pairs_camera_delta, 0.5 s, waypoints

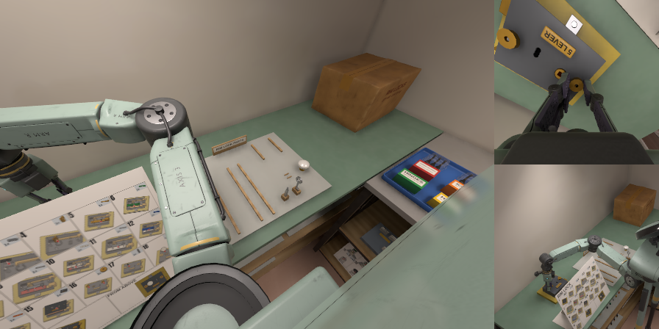R -527 106 513, 0 67 74, -38 68 -62, 23. Base. Head -30 48. Camera 534, 0 -67 -74

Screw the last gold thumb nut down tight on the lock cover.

position x=+1 y=-1 z=+0 rotation rx=-0.1 ry=+38.0 rz=+42.3 grip=-6 | base forward=+0 left=+0 turn_left=+0.0
